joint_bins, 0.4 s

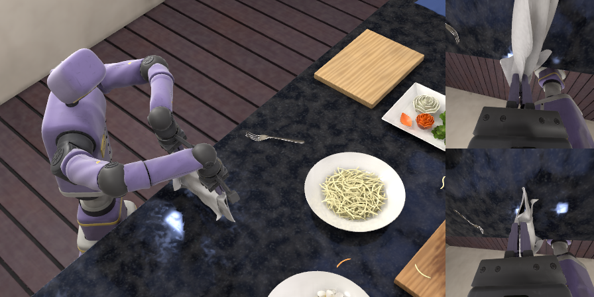R joints -46 137 47 78 -56 73 72, 439 -223 183, 16 14 -98, -75 -63 -22, 2. L joints 113 -5 -87 82 98 -101 38, 326 -82 182, 17 14 -97, -74 -63 -22, 3. Torso joints 397. Camera 503 -1168 1440, -3 66 -75, 100 -3 -6

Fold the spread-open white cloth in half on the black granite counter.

117 145 135 102 136 149 84 0 128 117 136 121 142 126 176 0 128
